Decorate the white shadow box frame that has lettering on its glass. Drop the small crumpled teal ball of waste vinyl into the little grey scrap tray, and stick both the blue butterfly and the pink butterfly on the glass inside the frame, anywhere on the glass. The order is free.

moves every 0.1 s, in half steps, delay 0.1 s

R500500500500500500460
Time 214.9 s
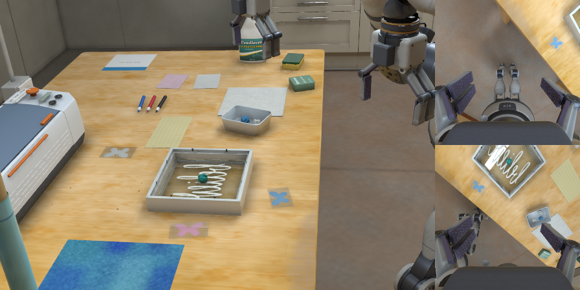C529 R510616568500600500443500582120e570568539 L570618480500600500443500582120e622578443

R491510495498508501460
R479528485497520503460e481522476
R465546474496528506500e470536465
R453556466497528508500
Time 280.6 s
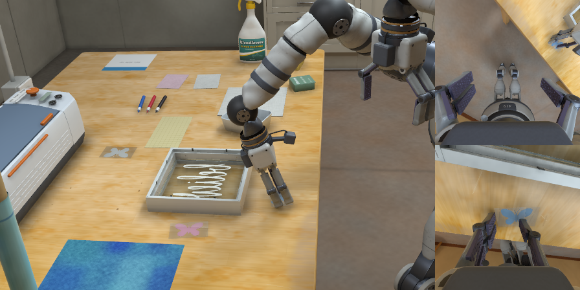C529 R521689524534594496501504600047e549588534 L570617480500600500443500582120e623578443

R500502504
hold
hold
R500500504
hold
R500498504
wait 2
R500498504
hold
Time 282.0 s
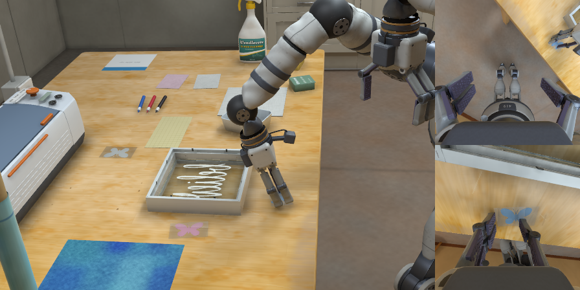C529 R521688524535594496501504600047e549588534 L570617480500600500443500582120e623578443

hold
R500498504
hold
R500498504
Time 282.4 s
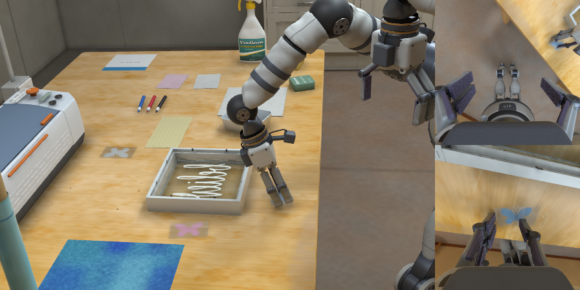C529 R521688524535594496501504600047e549588534 L570618480500600500443500582120e623578442

hold
hold
R499500494
R501500491
R500502489
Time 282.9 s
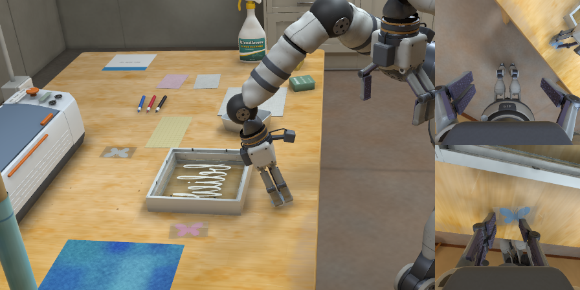C529 R521688524535594496502503600046e550588533 L570618481500600500443500582120e623578442

R499506492
R498508496
R499508503
R501506506
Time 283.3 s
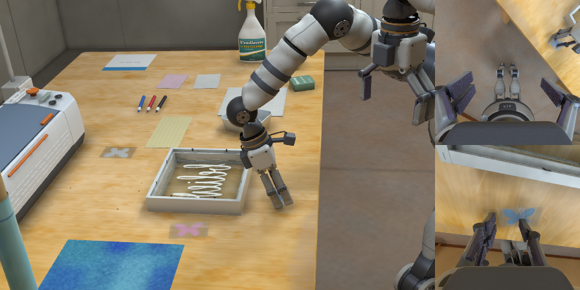C529 R520689522535594496502503600046e549589533 L570618480500600500443500582120e623578442

R500506511
R501506513
R500504515
hold
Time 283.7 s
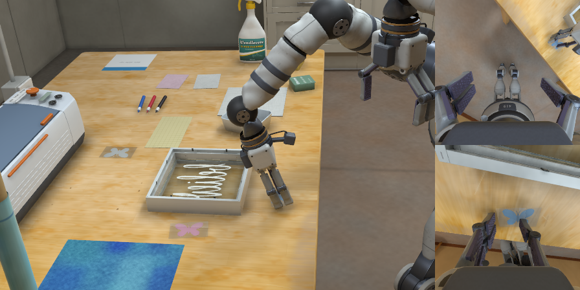C529 R520689523534594495501505600048e549588534 L570618480500600500443500582120e623578442

R499506509
R501504506
hold
R502502504
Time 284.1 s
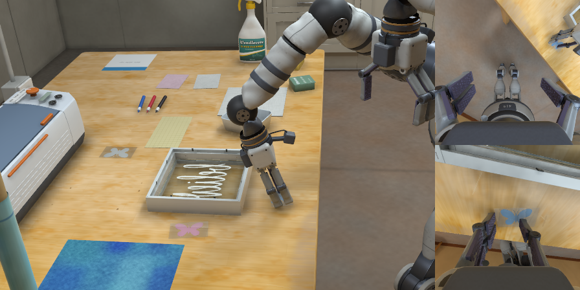C529 R520689524534594495501505600047e549588534 L570618480500600500443500582120e623578442

hold
R501502502
hold
hold
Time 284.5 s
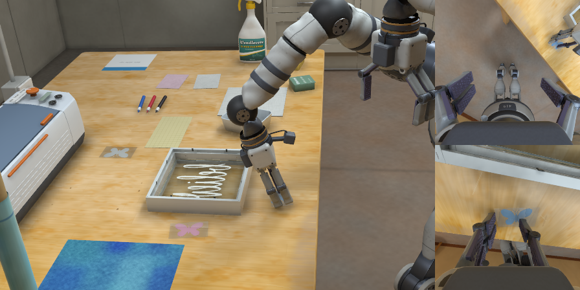C529 R520689524534594496501504600047e549588534 L570618480500600500443500582120e623578442

hold
R500500504
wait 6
R500498504
hold
hold
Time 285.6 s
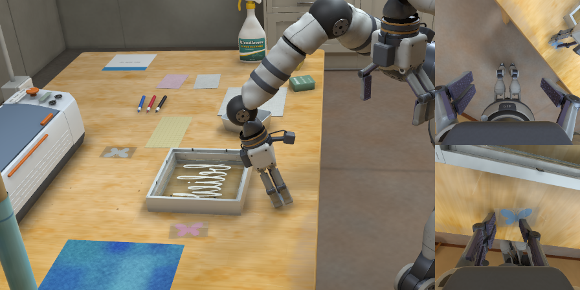C529 R520689524535594496501504600047e549588534 L570618480500600500443500582120e623578442

hold
R500498504
hold
hold
R500496504
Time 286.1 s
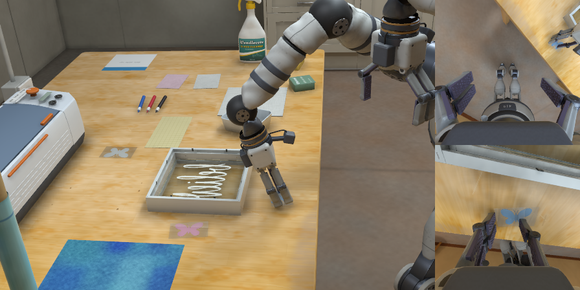C529 R520688524535594496501504600047e549588534 L570618480500600500443500582120e623578442

hold
R500496504
hold
hold
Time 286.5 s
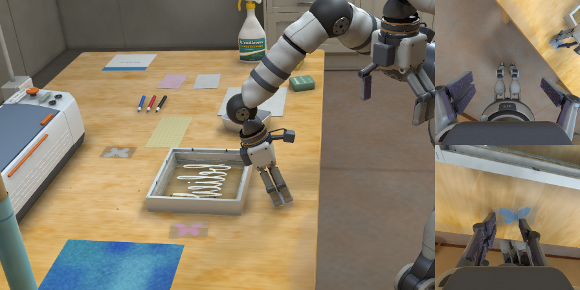C529 R520688524535594496501503600046e549588534 L570617481500600500443500582120e623578442

R500500500
hold
R499500498
R499500494
R501500491
R502504490
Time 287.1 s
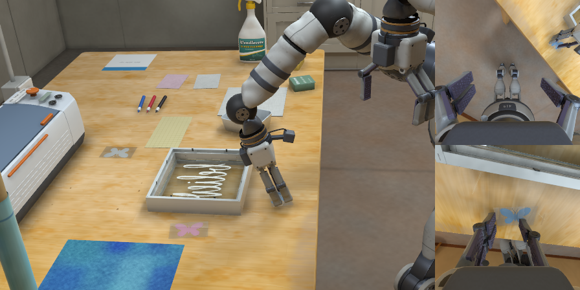C529 R520688524534594496502503600046e549588534 L570618481500600500443500582120e623578442

R502508495
R502514499
R500512504
R500512511
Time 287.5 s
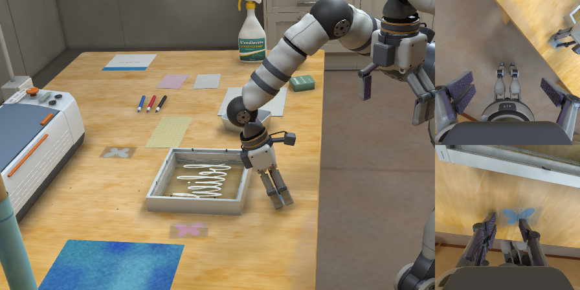C529 R521689522534594496502504600046e549588533 L570617480500600500443500582120e623578443

R499512513
R500512515
R498512516
hold
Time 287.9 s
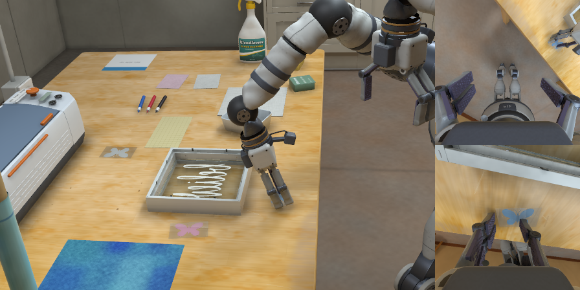C529 R521689523534594494501506600049e549588534 L570618480500600500443500582120e623578442

R499510513
R500508511
R501504508
R501502506
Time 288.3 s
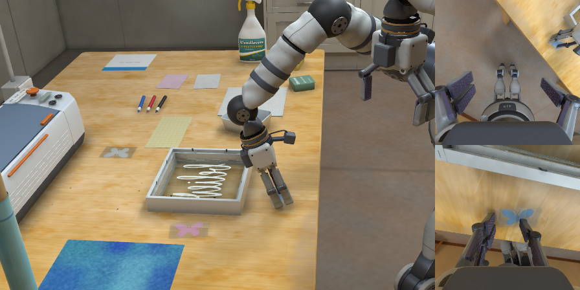C529 R521689523534594494501506600048e548588535 L570618480500600500443500582120e623578442

R502500504
R502498504
R502496504
R500496504504500500500
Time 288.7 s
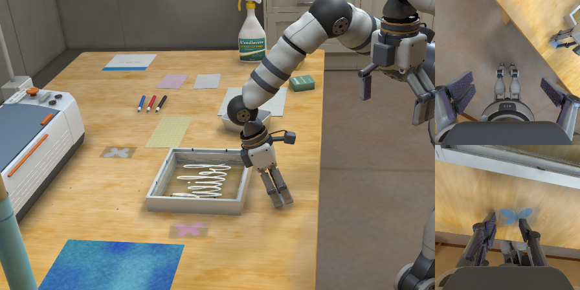C529 R521689524534594495501504600046e549588534 L570618480500600500443500582120e623578442

R499496503506500499500
R500496500506500499500
R500498500504500500500
hold
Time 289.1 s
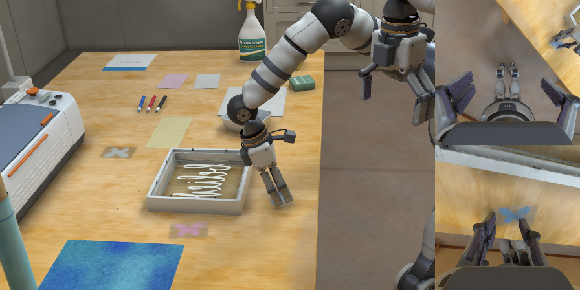C529 R521688524534594499502501600046e550588533 L570617480500600500443500582120e623578443

hold
R510498498496498491500
R518498497492496482500
R513500495492494477500
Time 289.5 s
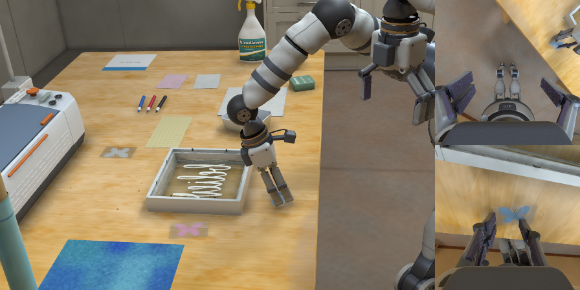C529 R521687524536593499501501600046e550588533 L570617480500600500443500582120e623578443

R502504495493494479500
R497508497496496486500
R497510499
R500504500
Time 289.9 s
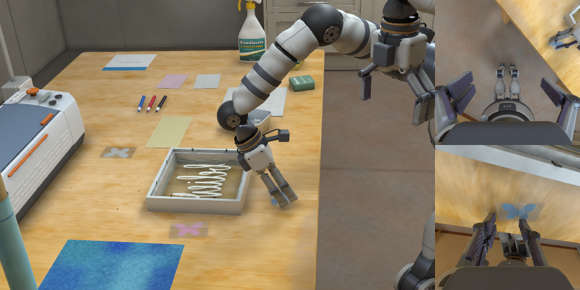C529 R523688523548587496498505600046e545593535 L569618480500600500443500582120e623578442

R501500502
R500500504
R501500506
R501500506
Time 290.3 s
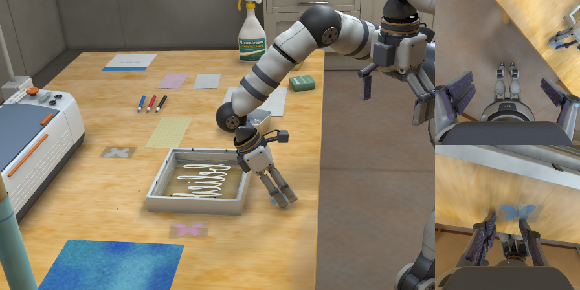C529 R523688524549587496498506600046e544593536 L569618480500600500443500582120e623578442

R501502506
R499502507
hold
hold
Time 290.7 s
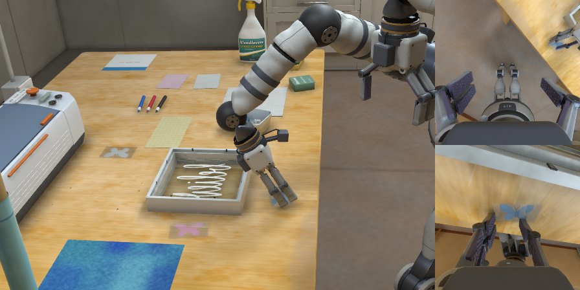C529 R523688524549587496498506600047e544593536 L570618480500600500443500582120e623578442

R501500506
hold
R501498502
hold
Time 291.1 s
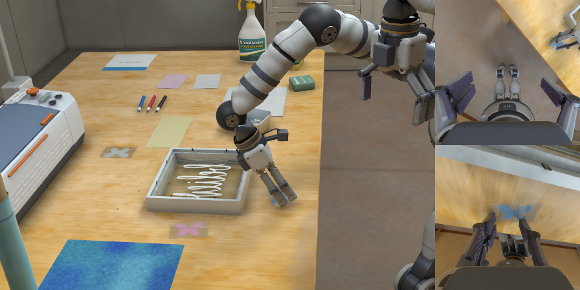C529 R523688525549587496498506600046e544593536 L570618480500600500443500582120e623578442

hold
hold
R494498496502502504500
R490494491502504510500
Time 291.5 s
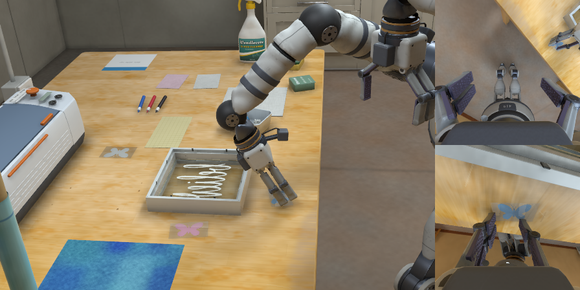C529 R523688525549587496498505600046e544593536 L570618480500600500443500582120e623578442

R495496487503504512500
R501504487503502512500
R501510493
R500512500
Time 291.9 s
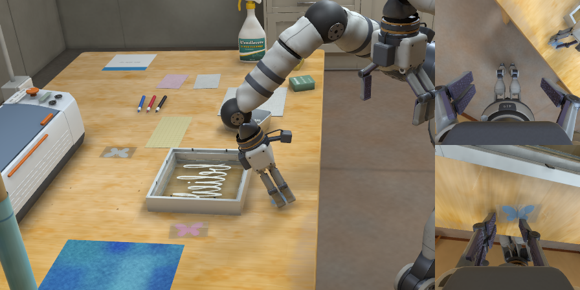C529 R522688523542591497500503600046e547591534 L570618480500600500443500582120e623578443

R501508506
R499508509
R500506511
R501506513
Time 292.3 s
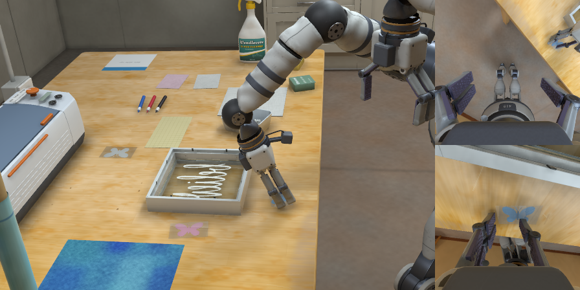C529 R522688523541591496499505600048e547590535 L570618480500600500443500582120e623578442

R501506513
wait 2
R502504506
R502502506
R502500506
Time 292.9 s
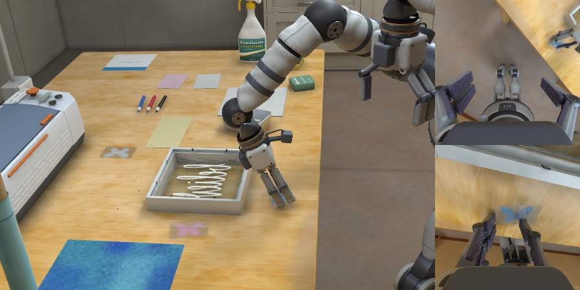C529 R522688524541591496499505600047e547590535 L570618480500600500443500582120e623578442

hold
R500498504
R500496504
R501496506
hold
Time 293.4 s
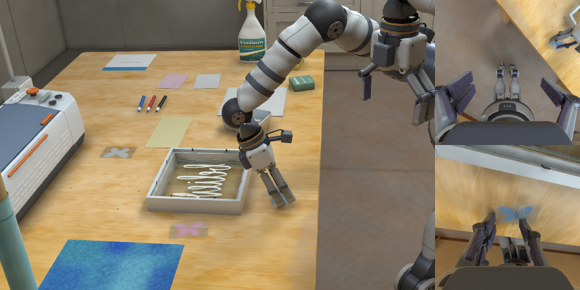C529 R522688524541591496499504600047e547590535 L570618480500600500443500582120e623578443

hold
hold
R500502504504502500500
R499504503
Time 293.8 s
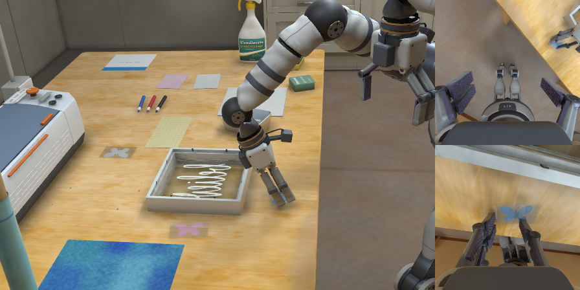C529 R522688524541591497499504600047e547590535 L570618480500600500443500582120e623578443

R500510504506500499500
R499514507506500499500
R500514511
R500514515504500500500
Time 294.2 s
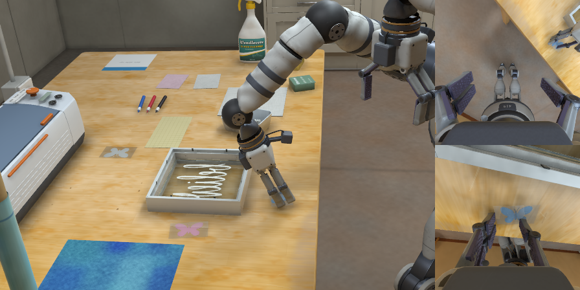C529 R522688524541591498500502600048e547591534 L570617480500600500443500582120e623578443

R499514518
R498514520
R499514522
R500514522
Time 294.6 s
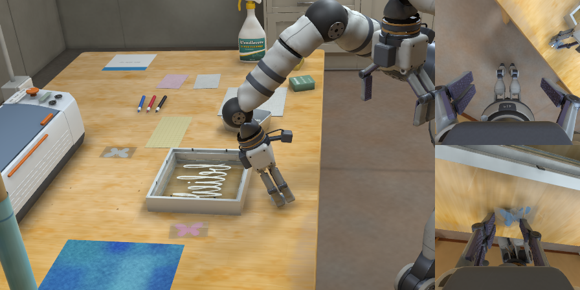C529 R521688525541591497499503600049e547590535 L570618480500600500443500582120e623578442

hold
hold
hold
R501512517508500503500
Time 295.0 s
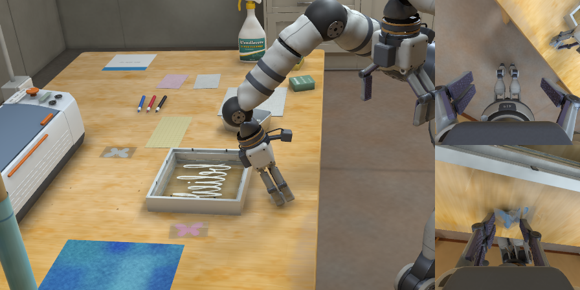C529 R521688526540591497499503600049e547590535 L570618480500600500443500582120e622578442

R502510521508500508500e513496486
R503508523508500509500
R504508520507500510500
R503506523505498513500
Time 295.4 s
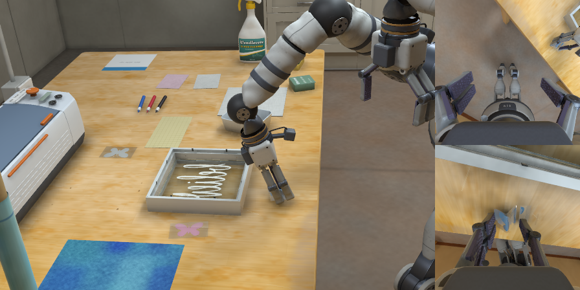C529 R521689528535594498498502600047e549588535 L570618480500600500443500582120e622579442

R503506523504498514500
R504506520504498514500
R503506516503498512500
R502506510503498507500
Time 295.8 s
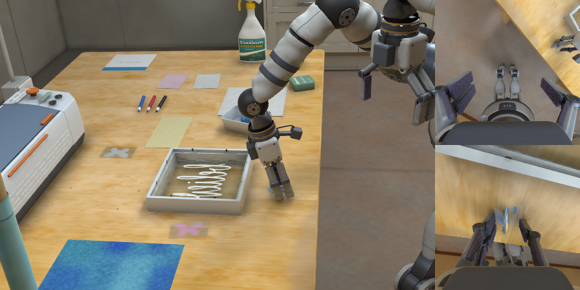C529 R522689531524597499497502600047e553583535 L570617480500600500443500582120e622578443

hold
hold
R501504502504500498487
R500506500
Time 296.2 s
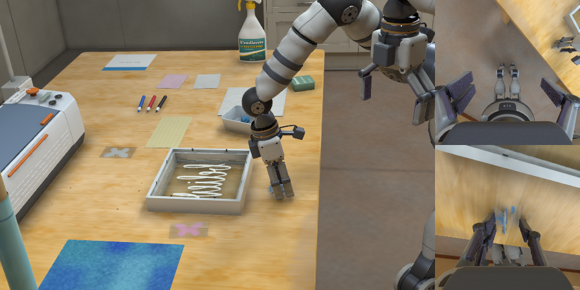C529 R522689532522598500496501600047e554582535 L570617480500600500443500582120e622578443

hold
hold
R501506502502500499480
hold
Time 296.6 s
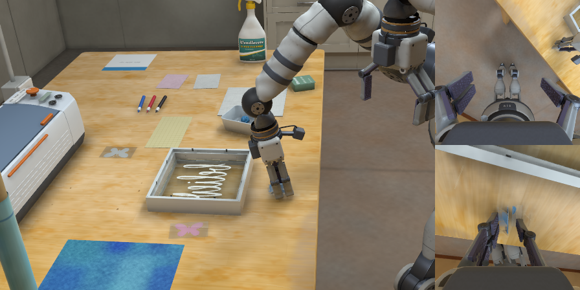C529 R522689531522598500496501600032e554582534 L570617480500600500443500582120e622578443

hold
R501506502
R501506502504502498489
hold
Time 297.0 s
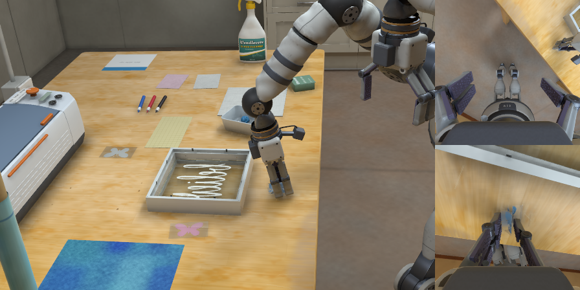C529 R522689531522598500496501600022e554582534 L570617480500600500443500582120e622578443

hold
hold
hold
R502506504
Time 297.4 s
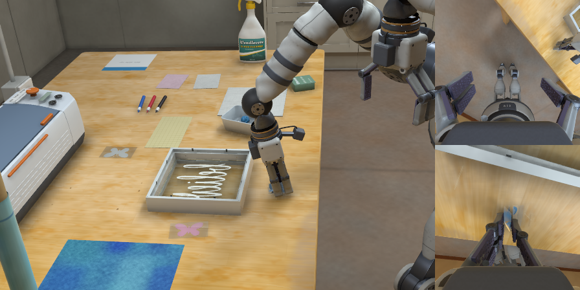C529 R522689531522598501496500600014e554582534 L570617480500600500443500582120e622578443

hold
hold
R502506504501500497493
R502506504501500497493
R502506504502500499493
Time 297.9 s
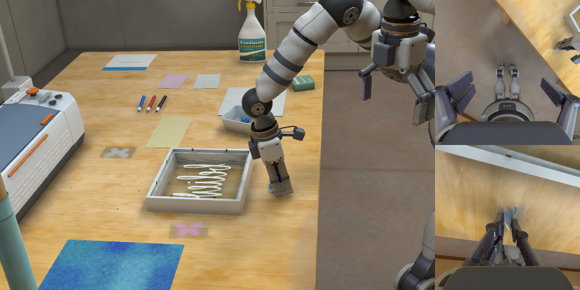C529 R522689531522598500496500600014e554582534 L570618480500600500443500582120e622578443

R502506504502500499494
hold
R501504502
hold
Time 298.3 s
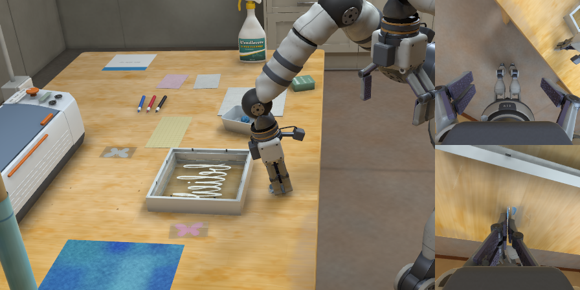C529 R522689531522597501496500600001e554583534 L570618480500600500443500582120e622578443

hold
R502504499500500500495
hold
hold
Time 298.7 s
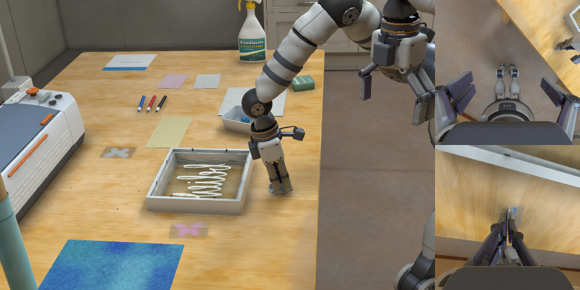C529 R522689531522598501496500600000e554583534 L570617480500600500443500582120e622578443

hold
hold
hold
R501498502
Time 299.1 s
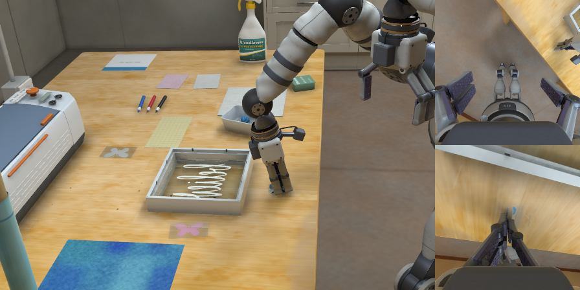C529 R522689531522598501496500600000e554582534 L570617480500600500443500582120e622578443

R499492503
R497484503
R496476506
R498476510
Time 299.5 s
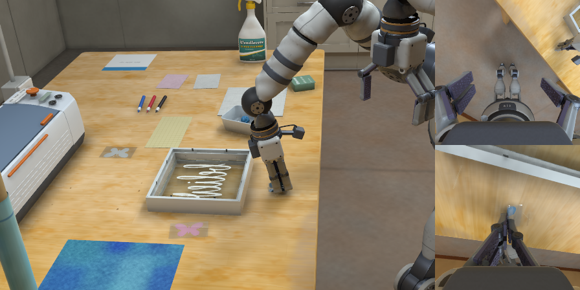C529 R522688532522597501496500600000e554582534 L569617480500600500443500582120e622578443

R497474512
R498470512
R500468511
R501470508
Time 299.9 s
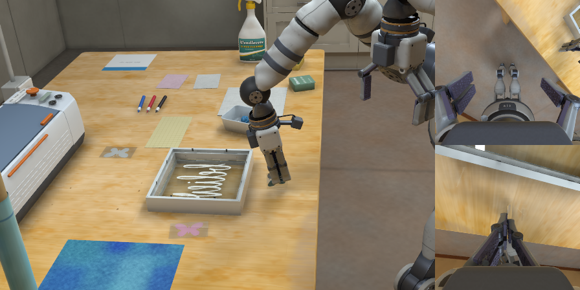C529 R521682534522597501496500600000e556578536 L570617481500600500443500582120e622578443

R502474504
R500484500
hold
hold
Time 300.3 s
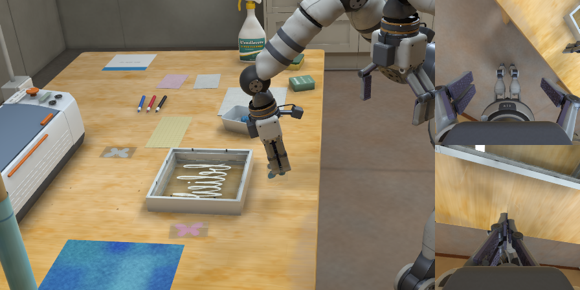C529 R522677535522598501496500600000e559576537 L570617481500600500443500582120e622578443

hold
R497480503506504499500
R489462509513508499500
R469452520514510498500
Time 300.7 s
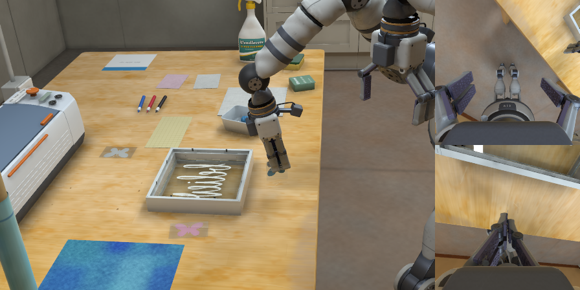C529 R521674535522597503498497600000e560575537 L569618481500600500443500582120e622578443

R451458532514510498500
R433470542514510498500
R423482548514510498500
R418496552515510500500
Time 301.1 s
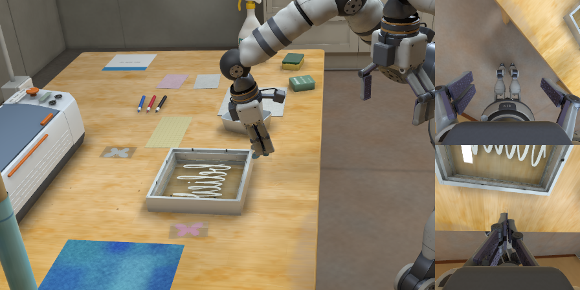C529 R511666542525596511505488599000e557578537 L570617481500600500443500582120e622578443

R419508554515510500500
R425524549513508501500
R436538543513508501500
R451548532516510502500
